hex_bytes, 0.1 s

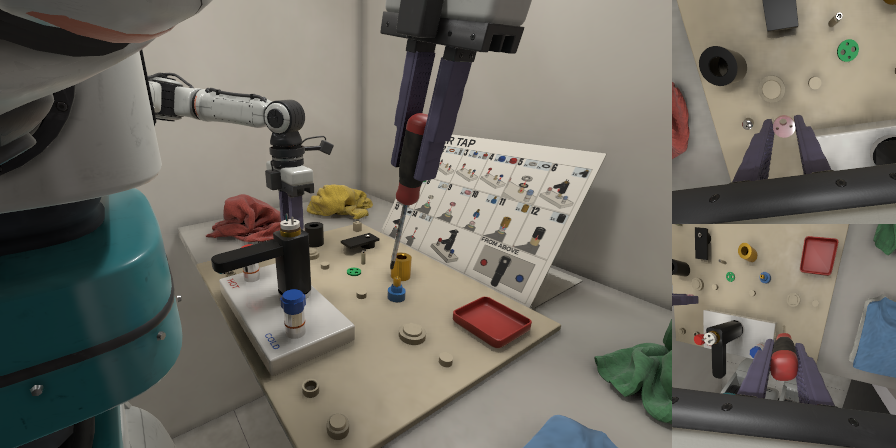R 85 80 389, -11 98 18, 52 21 -83, 29. L -100 312 707, 0 100 0, 53 0 -85, 30. Base. Camera 382, -1 36 93, 100 2 0

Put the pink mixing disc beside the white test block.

800800800800800800FF57FA80B86D800800800FEF800800800
